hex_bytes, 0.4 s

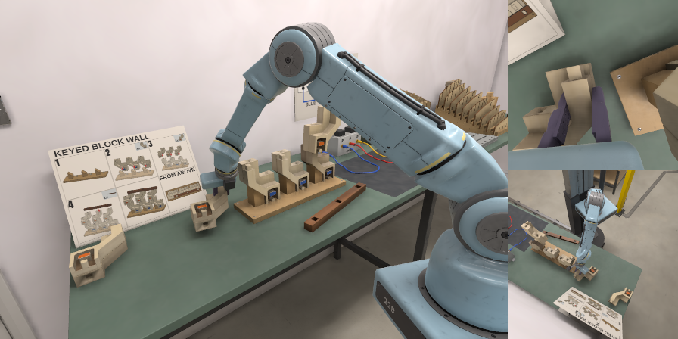R -123 376 778, -18 89 41, 93 3 36, 27. Camera 455, -3 37 93, 100 8 0

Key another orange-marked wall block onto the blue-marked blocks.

9617D2478A78A65798FFF
